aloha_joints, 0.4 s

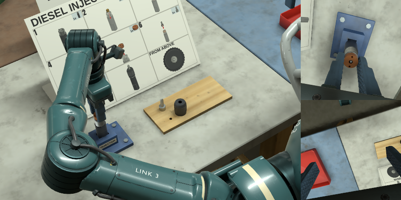R joints 144 31 -91 88 -42 115 -112, 327 -131 367, 0 0 -100, 0 100 0, 110. L joints 128 53 -123 90 -69 89 -55, 481 332 120, 0 0 -100, -100 -8 0, 22. Torso joints 257. Base. Camera -317 545 978, 64 -28 -71, -47 -88 -7
[2.232, 0.931, -2.141, 1.577, -1.199, 1.559, -0.963, 0.20, 2.506, 0.541, -1.593, 1.533, -0.729, 2.012, -1.959, 1.00, 0.257, 0.000, 0.000, 0.000]

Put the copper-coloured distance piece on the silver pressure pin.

[2.228, 0.933, -2.141, 1.580, -1.202, 1.553, -0.962, 0.17, 2.506, 0.541, -1.593, 1.533, -0.729, 2.012, -1.959, 1.00, 0.257, 0.000, 0.000, 0.000]
